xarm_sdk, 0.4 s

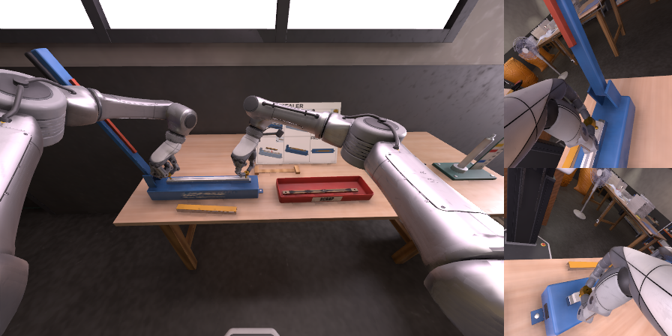R 635 25 106, 0 0 -100, -73 69 0, 5, tips 17 36 122, 19 64 124, 7 48 68, -11 46 60. L 623 322 107, 0 0 -100, 72 -69 0, 4, tips 17 -37 122, 18 -66 124, 7 -49 67, -11 -47 60. Base. Head 0 40. Camera 142 1 551, 76 0 -65, 0 -100 0
right.set_servo_cartesian([635.2, 24.6, 106.4, 179.9, -0.1, -133.4])
right.set_gripper_position(38)
right.move_thumb(17.2, 35.6, 122.0)
right.move_index(18.5, 64.5, 123.7)
right.move_middle(7.2, 48.3, 68.2)
right.move_ring(-10.8, 46.3, 60.1)
left.set_servo_cartesian([623.2, 322.3, 107.3, 179.9, 0.2, 46.4])
left.set_gripper_position(33)
left.move_thumb(17.5, -37.2, 121.9)
left.move_index(18.4, -66.1, 123.5)
left.move_middle(6.7, -48.8, 67.4)
left.move_ring(-10.9, -47.1, 60.0)
base.move(0.0, 0.0, 0.0)
head.move(0.0, 40.0)

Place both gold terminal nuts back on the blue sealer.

right.set_servo_cartesian([635.7, 24.7, 101.8, 180.0, -0.1, -133.5])
right.set_gripper_position(0)
right.move_thumb(17.2, 47.6, 118.0)
right.move_index(20.5, 53.5, 118.6)
right.move_middle(7.2, 47.8, 68.6)
right.move_ring(-10.8, 46.1, 60.4)
left.set_servo_cartesian([623.8, 322.5, 102.5, 179.8, 0.2, 46.3])
left.set_gripper_position(0)
left.move_thumb(17.5, -48.2, 118.3)
left.move_index(20.4, -55.0, 118.6)
left.move_middle(6.7, -48.4, 67.6)
left.move_ring(-10.9, -46.5, 60.4)
